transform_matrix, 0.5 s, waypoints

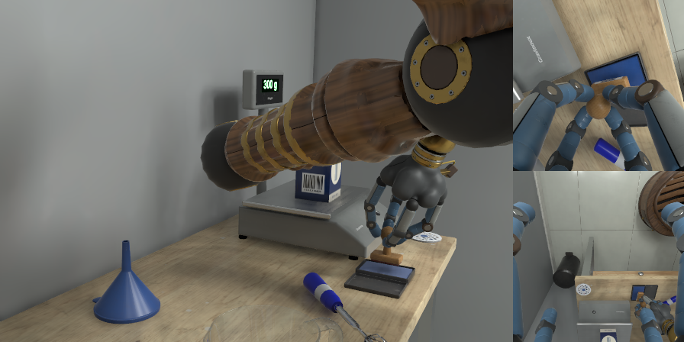R 523 -491 428, 0 0 -100, 0 100 0, 195, tips 0 -110 179, 109 0 179, 0 109 179, -109 0 179. L 653 -34 94, 39 14 -91, -37 -88 -29, 24, tips 0 21 179, 21 0 178, 0 -22 180, -23 0 179. Camera -282 546 422, 94 -29 -19, -29 -96 2
right matrix: -1.000 0.000 -0.002 0.523 0.000 1.000 0.000 -0.491 0.002 0.000 -1.000 0.428; gripper: 0.195; thumb: 0.000 -0.110 0.179; index: 0.109 0.000 0.179; middle: 0.000 0.109 0.179; ring: -0.109 0.000 0.179
left matrix: 0.846 -0.367 0.386 0.653 -0.446 -0.884 0.138 -0.034 0.291 -0.290 -0.912 0.094; gripper: 0.024; thumb: 0.000 0.021 0.179; index: 0.021 0.000 0.178; middle: 0.000 -0.022 0.180; ring: -0.023 0.000 0.179

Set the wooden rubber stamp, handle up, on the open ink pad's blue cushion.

right matrix: -1.000 0.000 -0.001 0.523 0.000 1.000 -0.001 -0.491 0.001 -0.001 -1.000 0.428
left matrix: 0.846 -0.367 0.386 0.653 -0.447 -0.884 0.138 -0.033 0.291 -0.289 -0.912 0.092; gripper: 0.009; thumb: 0.000 0.011 0.174; index: 0.008 0.000 0.171; middle: -0.001 -0.006 0.171; ring: -0.007 0.000 0.170
